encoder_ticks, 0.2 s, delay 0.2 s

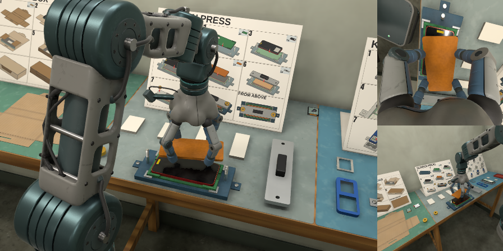R joints -18 13 16 105 0 60 21, 588 80 83, 0 0 -100, 96 -28 0, 95, tips 0 -56 157, 56 0 158, 0 58 157, -57 0 157. Torso joints 504. Camera 21 -275 647, 67 43 -60, 55 -83 2
1844,2200,2227,3239,2050,2727,2286,95,0,-56,157,56,0,158,0,58,157,-57,0,157,504

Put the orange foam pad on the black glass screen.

1820,2227,2209,3291,2051,2692,2396,80,0,-50,157,44,5,156,-4,41,155,-39,5,154,504
